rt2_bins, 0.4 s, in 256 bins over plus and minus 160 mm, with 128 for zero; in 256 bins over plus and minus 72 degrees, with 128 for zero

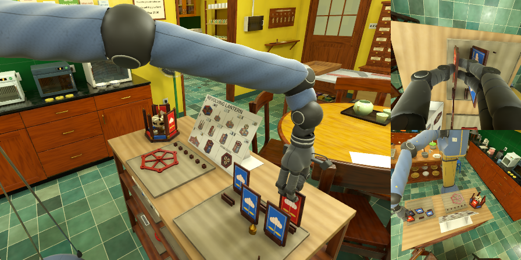R 864 -819 165, -1 -1 -100, -100 2 1, 0, tips 0 -11 176, 15 11 177, -15 11 178. Base. Camera 307 -1088 679, 52 72 -45, 80 -60 -5

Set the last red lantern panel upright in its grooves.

0 127 135 154 128 128 128 255 128 128 128 128 128 128 128 128 128 128 128 128
